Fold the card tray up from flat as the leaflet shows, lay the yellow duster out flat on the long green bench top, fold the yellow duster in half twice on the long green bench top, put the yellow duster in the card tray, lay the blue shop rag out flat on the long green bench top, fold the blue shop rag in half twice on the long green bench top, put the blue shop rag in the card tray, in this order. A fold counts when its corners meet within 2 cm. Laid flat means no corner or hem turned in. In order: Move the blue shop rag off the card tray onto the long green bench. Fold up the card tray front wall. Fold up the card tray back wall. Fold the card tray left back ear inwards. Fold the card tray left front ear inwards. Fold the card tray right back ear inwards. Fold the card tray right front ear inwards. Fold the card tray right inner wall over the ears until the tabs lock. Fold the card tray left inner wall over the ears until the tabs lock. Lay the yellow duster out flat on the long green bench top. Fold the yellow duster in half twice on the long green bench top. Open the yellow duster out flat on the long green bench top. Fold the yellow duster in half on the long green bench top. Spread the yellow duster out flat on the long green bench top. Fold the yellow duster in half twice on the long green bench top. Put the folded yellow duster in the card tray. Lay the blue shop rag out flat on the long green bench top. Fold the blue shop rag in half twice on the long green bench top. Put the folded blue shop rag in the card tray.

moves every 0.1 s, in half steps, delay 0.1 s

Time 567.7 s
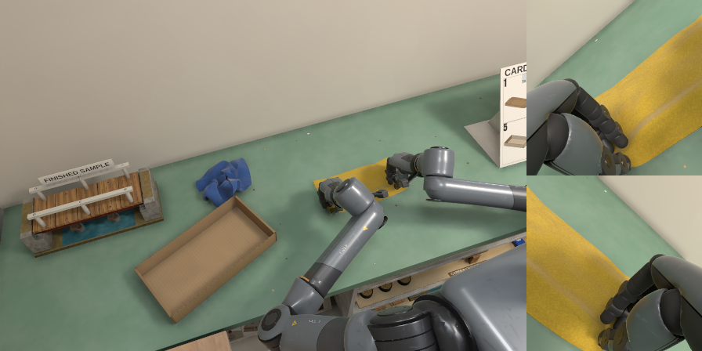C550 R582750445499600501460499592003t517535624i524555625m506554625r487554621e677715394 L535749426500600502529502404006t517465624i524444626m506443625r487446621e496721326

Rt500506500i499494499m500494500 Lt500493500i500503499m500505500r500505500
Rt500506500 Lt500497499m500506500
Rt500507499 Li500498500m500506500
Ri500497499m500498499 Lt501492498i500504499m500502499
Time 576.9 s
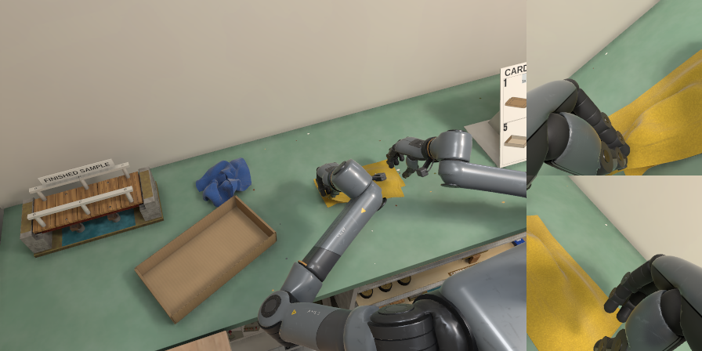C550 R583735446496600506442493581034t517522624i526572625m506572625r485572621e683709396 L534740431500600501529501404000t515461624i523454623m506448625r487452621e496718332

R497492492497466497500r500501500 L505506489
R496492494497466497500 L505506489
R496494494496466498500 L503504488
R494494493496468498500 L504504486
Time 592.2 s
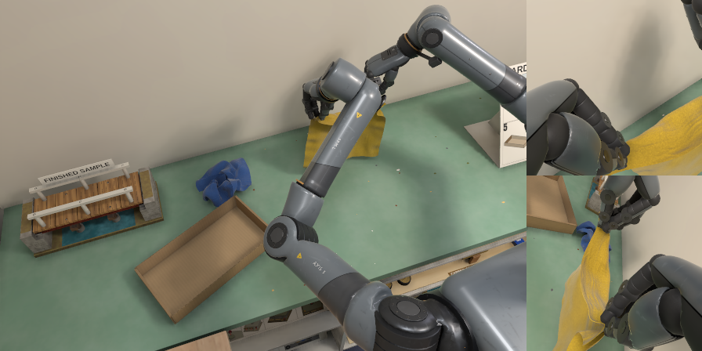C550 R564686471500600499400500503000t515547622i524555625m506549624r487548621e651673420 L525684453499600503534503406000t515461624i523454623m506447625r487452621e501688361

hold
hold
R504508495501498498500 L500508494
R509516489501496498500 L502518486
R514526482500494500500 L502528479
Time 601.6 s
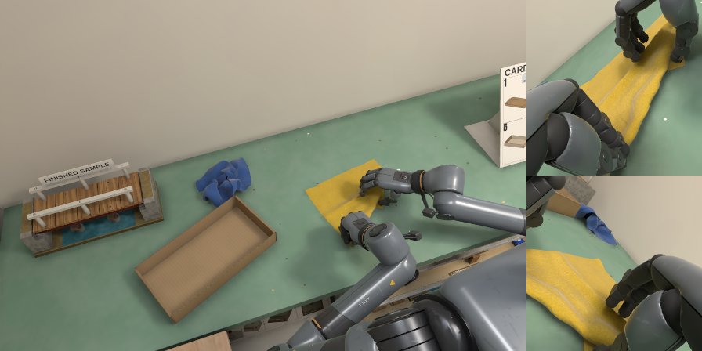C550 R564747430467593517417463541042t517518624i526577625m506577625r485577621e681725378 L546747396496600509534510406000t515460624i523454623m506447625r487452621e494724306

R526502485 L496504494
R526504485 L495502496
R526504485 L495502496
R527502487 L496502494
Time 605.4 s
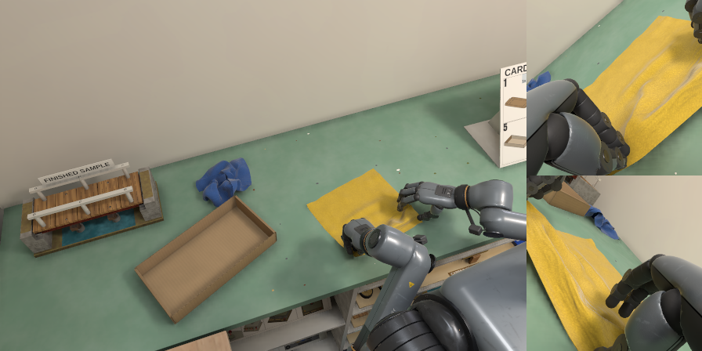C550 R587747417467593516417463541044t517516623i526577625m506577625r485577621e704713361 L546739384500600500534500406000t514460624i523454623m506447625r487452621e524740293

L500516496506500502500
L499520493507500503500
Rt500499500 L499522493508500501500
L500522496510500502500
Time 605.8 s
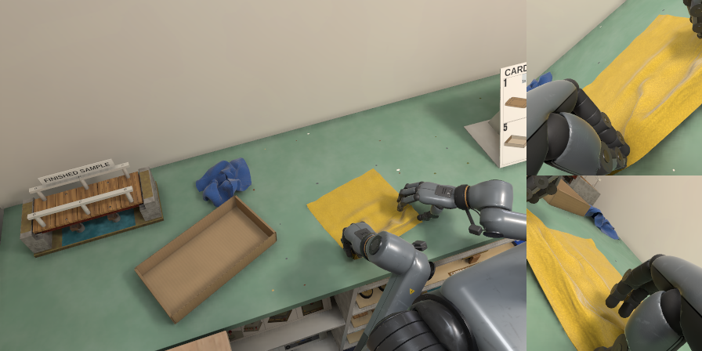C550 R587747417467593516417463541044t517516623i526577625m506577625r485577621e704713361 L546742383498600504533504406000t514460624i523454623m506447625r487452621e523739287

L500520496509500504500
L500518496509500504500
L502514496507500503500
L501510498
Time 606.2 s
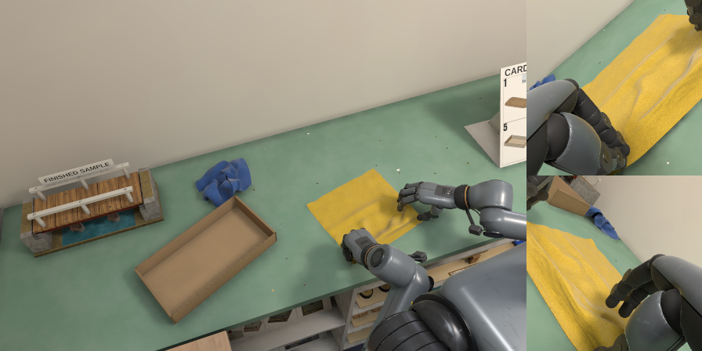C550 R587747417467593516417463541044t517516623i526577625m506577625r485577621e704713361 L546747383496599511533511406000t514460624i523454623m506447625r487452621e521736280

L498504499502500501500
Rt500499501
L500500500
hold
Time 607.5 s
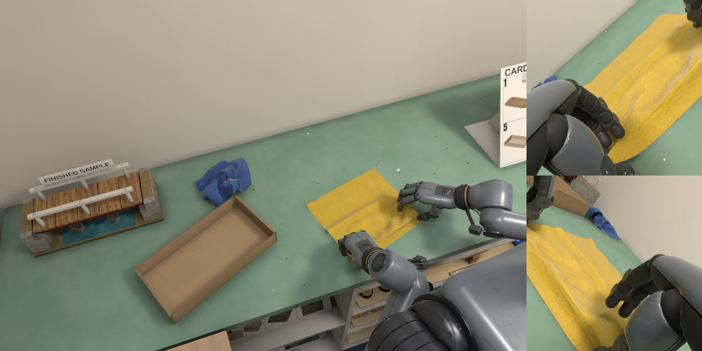C550 R587747417467593516417463541044t517516623i526577625m506577625r485577621e704713361 L546748382495599513533514407030t517476624i526431625m506430625r485431621e521736277

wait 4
Rt499499501
hold
hold
R499488502t500505500i499495500m500495500r501494500 L498490499
R499478502 L498486499
R499482502t501506500i499495500m500495500r501494500 L500490500
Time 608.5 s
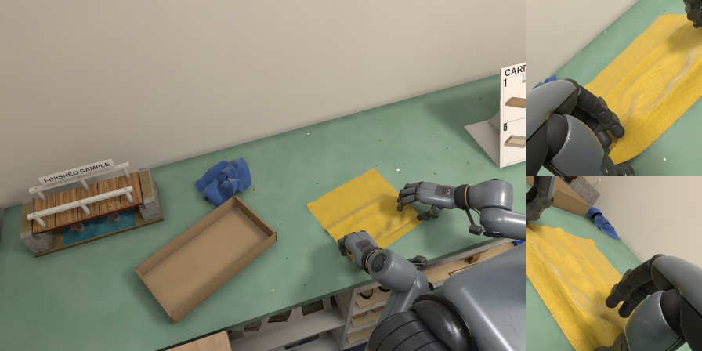C550 R587746417467593516417463541043t516517624i526576625m506576625r485576621e704713361 L546747382495599513533514407030t517477624i526430625m506430625r485430621e521736278

Rt500501500i500499500m500499500r500496499 L500496500
R500498500t500505499i500497499m500499499r500495500
Rt500502500i500498500m500498500r500500499
R499498502500502500500t500505499i500497500r500501500 L499500502
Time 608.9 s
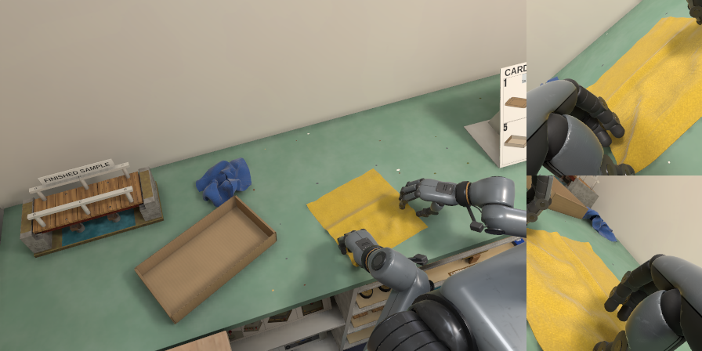C550 R587744417467593516417463541033t517522624i526571625m506572624r485569621e704712362 L545746382495599513533514407030t517477624i526430625m506430625r485430621e521736278

R497488507497506497500t501509498i500495499m500497500 L494492510496500498500
R492478514495512491500t500499500i500501500m500499500 L486482522491498496500
R486468524492520488500i500502500 L480474537487498495500
R480464533489524485500m500501500 L474470548485496494500
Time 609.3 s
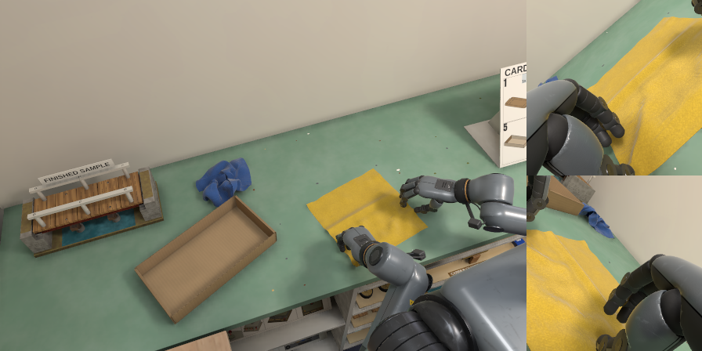C550 R587742419470594516418466546023t517529622i525567624m506569624r485570621e702714364 L544744384496599510534510407030t517477624i526430625m506430625r485430621e522738283

R476472538486526481500 L471474553485496494500
R472484541485526483500 L469482554487494495500
R472490542485526483500 L466486555489492495500
R471492544485526483500 L466488555491492496500
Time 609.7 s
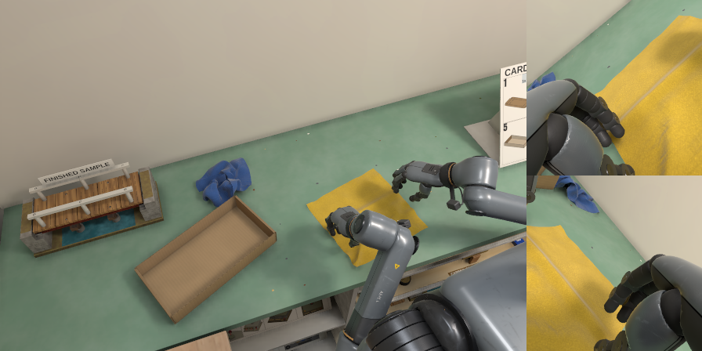C550 R582736426485598511425481563030t517524623i526570624m506570624r485570621e689719378 L538739395501600499537499407030t517477624i526430625m506430625r485430621e524740302

R470496546484524482500 L467494558491494496500
R469500550483524484500 L469498559491496496500
R468506552485520485500 L470502557493496497500
R467512553486516488500 L470506557493494495500
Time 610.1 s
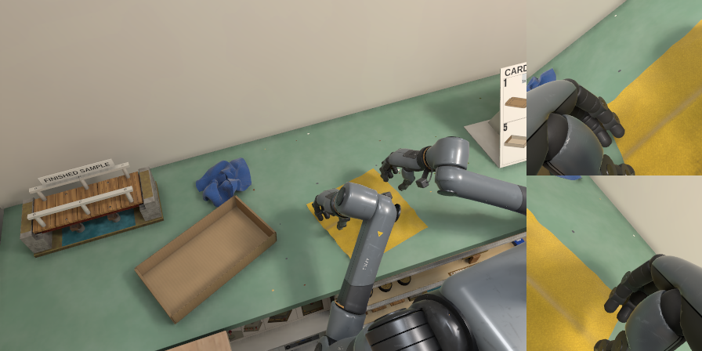C550 R576736436498600500437499578030t517524623i526570624m506570624r485570621e673720392 L531737407504599491541490409030t517477624i526430625m506430625r485430621e524739318

R470518552485514489500 L472510558493494495500
R473526549487512490500 L475512555494496498500
R479534539490510494500 L480524544496498498500
R487538527495506496500 L486534529498498499500
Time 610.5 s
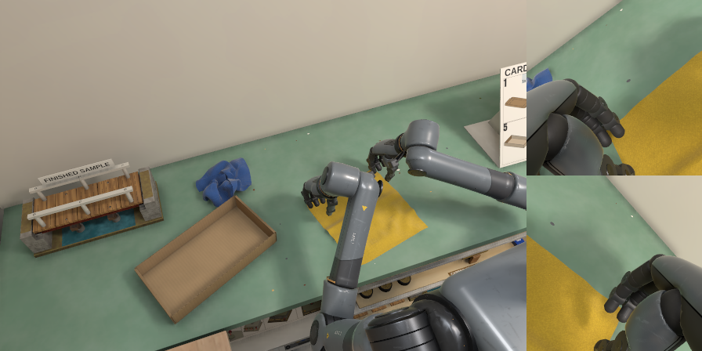C550 R570740447507599488446514583030t517524623i526570624m506570624r485570621e659717400 L525739419508599485544483412030t517477624i526430625m506430625r485430621e523735329

R495534513 L492532514
R498524506 L498524506
R502514501 L499516502
R500504500
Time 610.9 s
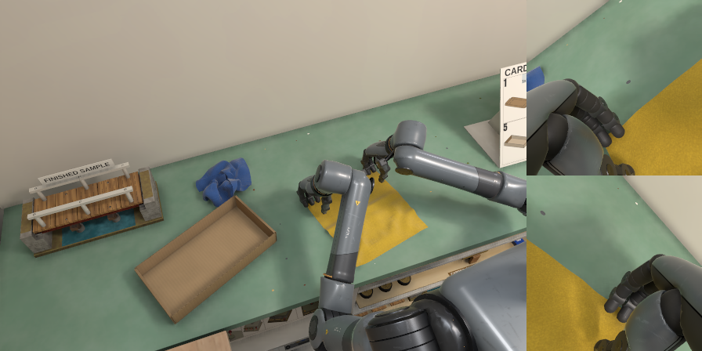C550 R568747451509599485449517584030t517524623i526570624m506570624r485570621e656718400 L523746424509598484545482412030t517477624i526430625m506430625r485430621e523734330

hold
hold
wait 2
R500502500 L500502500
R500508500 L500506500
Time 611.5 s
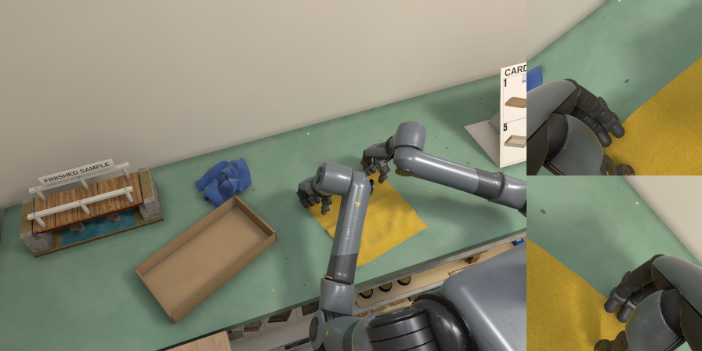C550 R568747451508599486449517584030t517524623i526570624m506570624r485570621e656718400 L523747424508598485545483412030t517477624i526430625m506430625r485430621e523734330

R500510500 L500510500
R500510500 L500510500
L500506500
R501504498 L500504500
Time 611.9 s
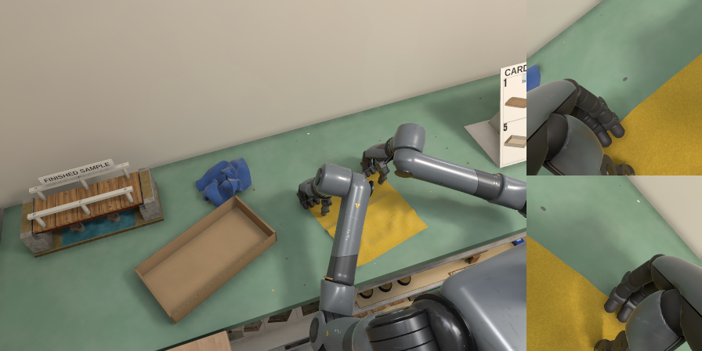C550 R568749451508599486449517584030t517524623i526570624m506570624r485570621e656718399 L523748424508598485545482412030t517477624i526430625m506430625r485430621e523735329

R502504501
R502504505 L502504505
R504504510 L502504512i500499499
R505504513 L503502519498500499500
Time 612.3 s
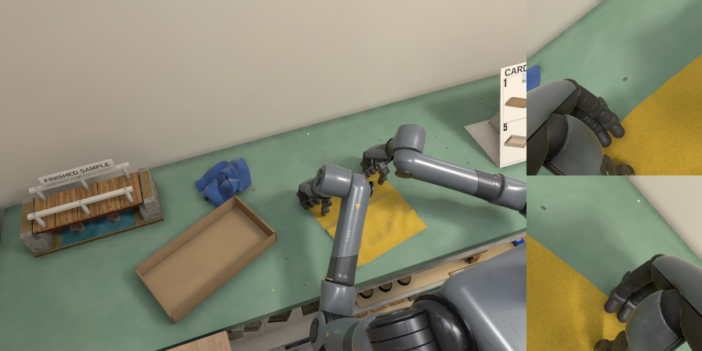C550 R568749451508599486449516584030t517524623i526569624m506570624r485570621e656718399 L523749424508599485545483412030t517477624i526431625m506430625r485430621e523735329

R508504516i500501501 L503502523
R509502519 L502502527
R510502522i500502501 L502502527i500498501
R510504524i500503501 L502502527m500499500
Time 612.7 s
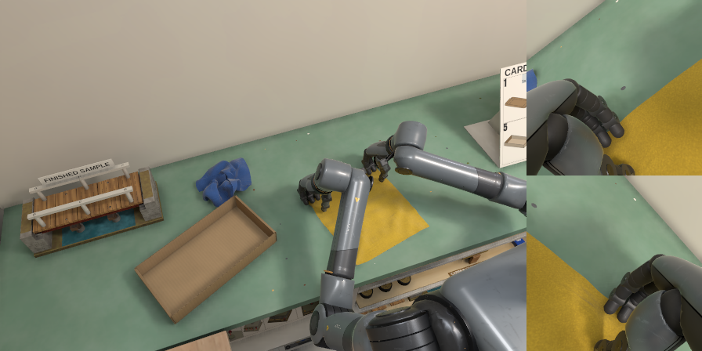C550 R570749454508599486449516584029t517523623i525568624m506570624r485570621e656718400 L524749429509598484545482412029t517477624i526431624m506431624r485430621e523733333

R509504521 L502502527
R509502521 L502502527
R510504522i500504500 L504504528
R510504522 L504504528
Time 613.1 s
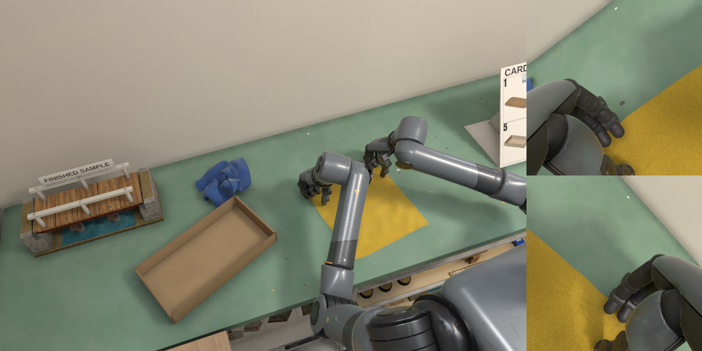C550 R571749458508599486449516584029t517523623i525569625m506570624r485570621e656717401 L524749434509598484545482412030t517477624i526431624m506430624r485430621e523731338

R510504522 L504502528i500497501
R510502524i500503501 L502502527
R509504521 L502504527
R508504518 L501504524
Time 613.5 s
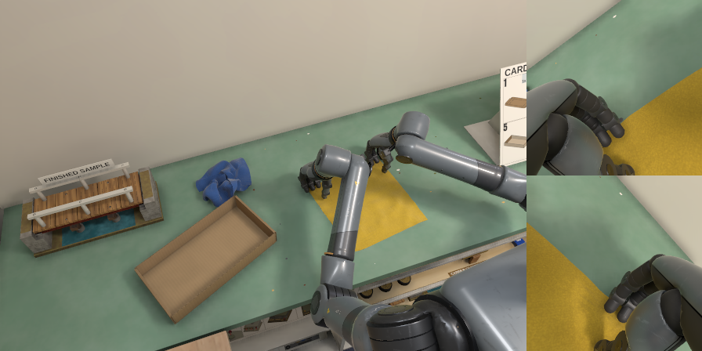C550 R573749463508599486449516584030t517523623i526570625m506570624r485570621e657715402 L525749440509598484545482412030t517477624i526431625m506430624r485430621e524728342

R506504516 L500504520
R505504513 L500502515
R505504509 L501502509i500496500
hold
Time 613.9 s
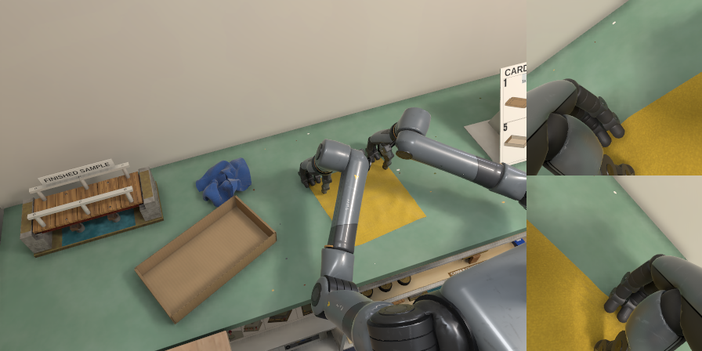C550 R574749466508599486449516584030t517523623i526570625m506570624r485570621e656715403 L525748444509598484545482412030t517477624i526431625m506430624r485430621e525726346

hold
Ri500501500
Li500498501
R502498501t500495500i501506499m500505500r500506500 L499496502t500505500i501493501m500495500r500495500
R502488501i501507499 L500482500i501492500e479490504
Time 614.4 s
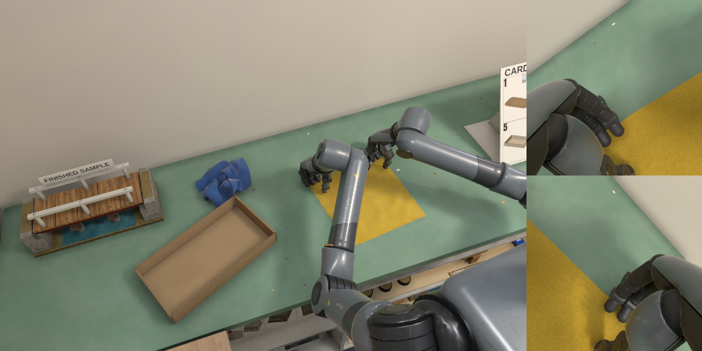C550 R574749466508599486449516584030t517523623i526571625m506570624r485570621e656714403 L526748445509598485545482412031t517477624i526429625m506430624r485430621e525726346

R503472497i501506500 L503464493i501493500e461484499
R504460491500502500500i500501500 L505452478502502501500i500500499e457486493
R508456482502502501500i500498500 L508454464504504502500i500503500
R516460472506504502500 L513464453506504502500
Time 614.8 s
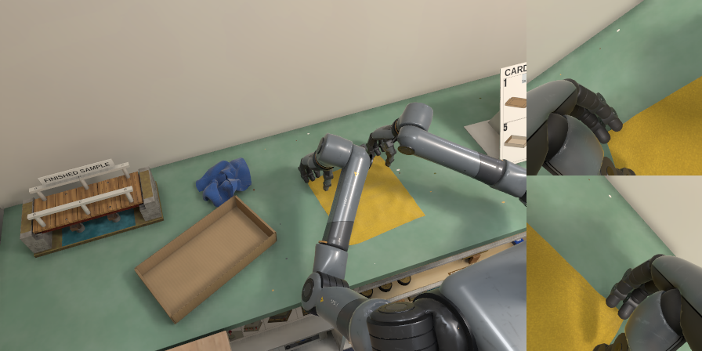C550 R575744465508599486449516585041t517519623i526578625m506575624r485575621e657713403 L526742443508599485544483412041t517481624i526421625m506425624r485425621e518723346

R520468467506504502500 L514474445507504503500i500502500
R520472463505504504500 L513478443507506503500
R521476461507506505500 L513478443507506503500
R521478461507506503500 L513480443505506504500
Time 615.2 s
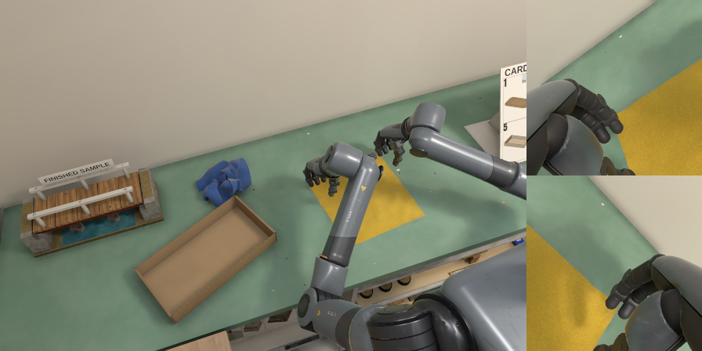C550 R579737459505599490451512587040t517518623i526575624m506575624r485576621e663715401 L529736432505599490541489410040t517481624i526425625m506425624r485425621e516728338

R522476462506506502500 L513480443505506504500e488514460
R521476461506504502500 L513478443506506502500
R520480463506504502500 L512480444506506502500
R518482466506504502500 L511482448506506502500
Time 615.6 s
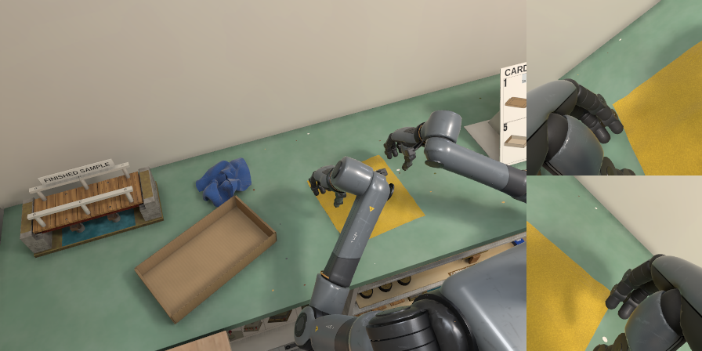C550 R583731450502600495455506589040t517518623i526575624m506575624r485576621e669717397 L531731420502600496538495408040t517481624i526425625m506425624r485425621e514732329

R516484472505504504500 L509486458506504502500
R511486479504504502500 L507490468504504502500
R507492488502502501500 L504494480
R502498494
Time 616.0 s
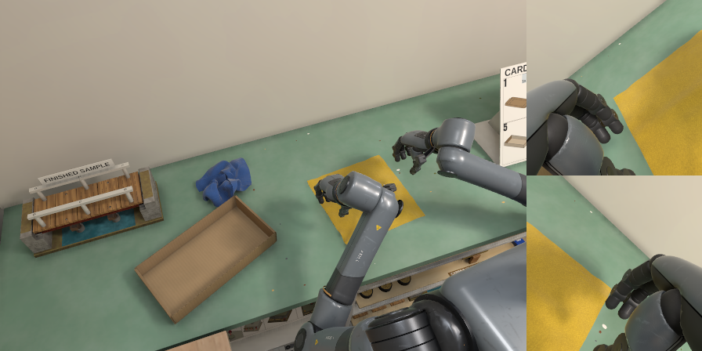C550 R587728444500600499458501591040t517518623i526575624m506575624r485576621e673718393 L533728410501600500534500406040t517481624i526425625m506425624r485425621e514734321

L500500500
hold
hold
hold
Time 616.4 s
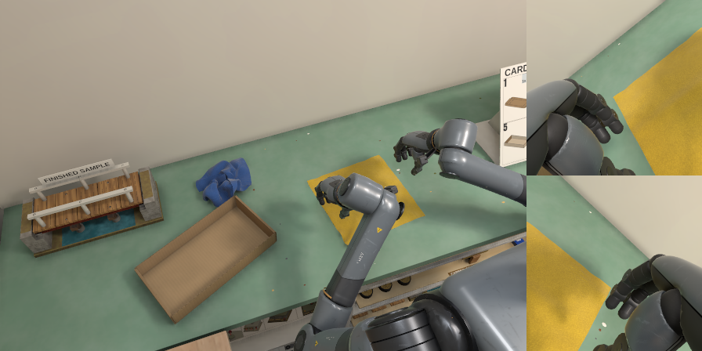C550 R587728444499600499458501591040t517518623i526575624m506575624r485576621e674718393 L533727409501600500534500406040t517481624i526425625m506425624r485425621e514734321

hold
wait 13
L503506497502504501500
L508514492506508502500
L514522488507512503500
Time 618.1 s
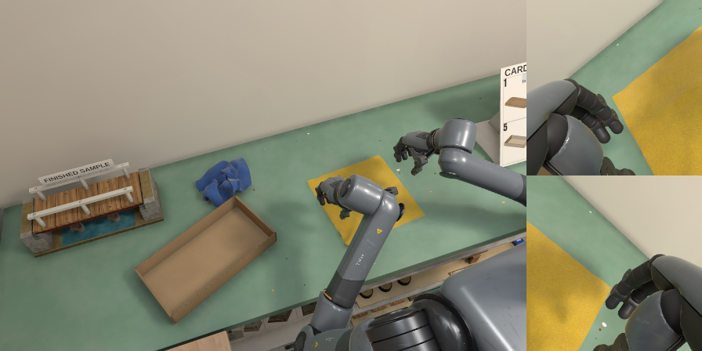C550 R587728444499600499458501591040t517518623i526575624m506575624r485576621e674718393 L534728409500600501532501405040t517481624i526425625m506425624r485425621e514734320

L516526487510516502500
L514528486510518502500
L514530486510518502500
L514530488510514502500
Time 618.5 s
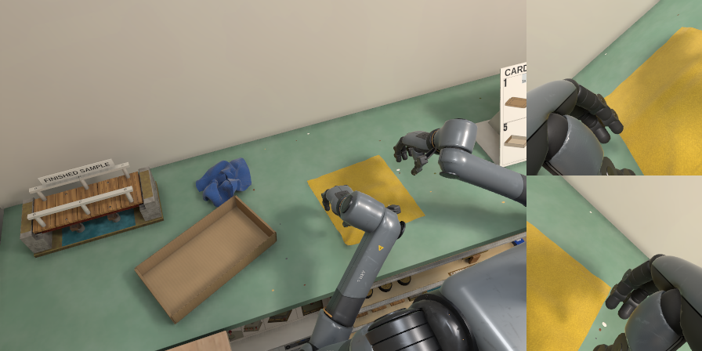C550 R587728444499600499458501591040t517518623i526575624m506575624r485576621e674718393 L537734407498600508521508402040t517481624i526425625m506425624r485425621e512735311

L511532489508512501500
L508534492506508502500
L504534495502506501500
L502532496
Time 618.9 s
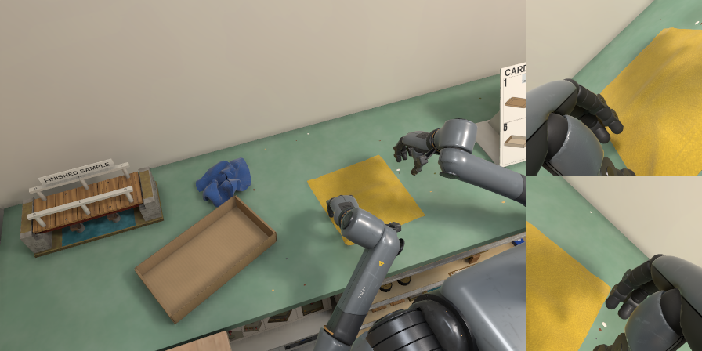C550 R587728443499600499458501591040t517518623i526575624m506575624r485576621e674718393 L539741405498599513513513402040t517481624i526425625m506425624r485425621e512736301

L501528498
L502522501
L502514501
L500508500
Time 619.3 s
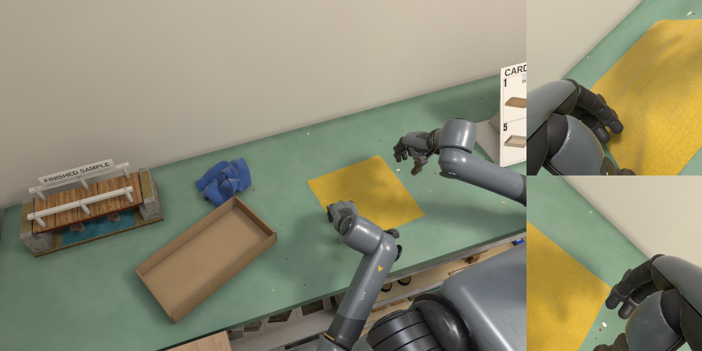C550 R587728444500600499458501591040t517518623i526575624m506575624r485576621e674718393 L539747405498599513512513402040t517481624i526425625m506425624r485425621e512736298

hold
hold
hold
L501502498
L501508498
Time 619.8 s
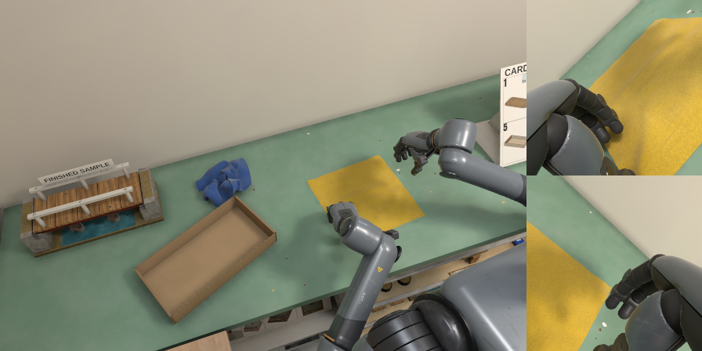C550 R587728444500600499458501591040t517518623i526575624m506575624r485576621e674718393 L539747405498599513512513402040t517481624i526425625m506425624r485425621e512736297

L500510500
L500508500
L500506500502500501500
hold
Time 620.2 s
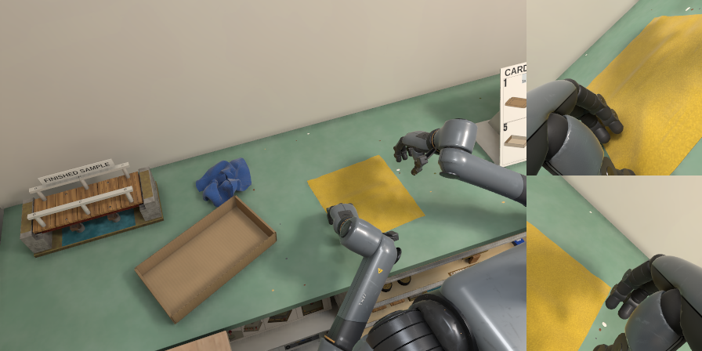C550 R587727443499600499458501591040t517518623i526575624m506575624r485576621e674718393 L539749404498599513512513402040t517481624i526425625m506425624r485425621e512736296

hold
L499504497
L498502495
L498502495
L498502495
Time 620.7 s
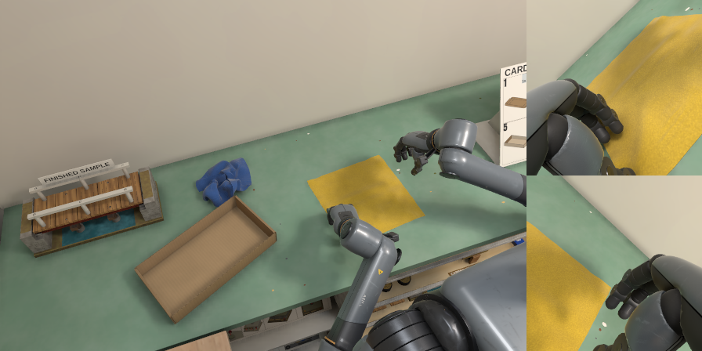C550 R587728444499600499458501591040t517518623i526575624m506575624r485576621e674718393 L539749404498599513512513402039t517480623i526425625m506425624r485425621e512736295

Lt500502500
hold
Lt500503500
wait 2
L500490500t500503501
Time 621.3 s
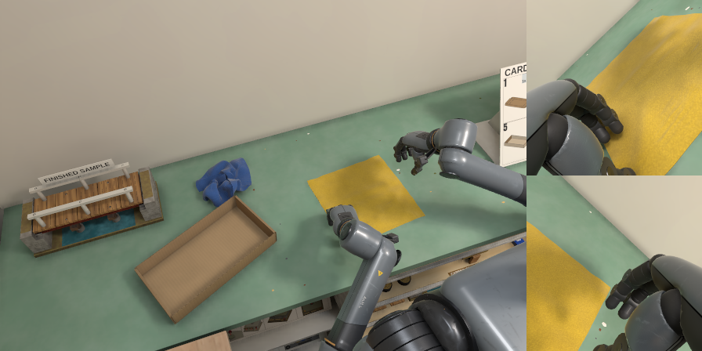C550 R587728444499600499458501591040t517518623i526575624m506575624r485576621e674718393 L539749403498599513512513402039t517480623i526425625m506425624r485425621e512736295

L499478502
L498464506498498499500t500501500
L495456511498496499500t500499500
L492454518496492498500
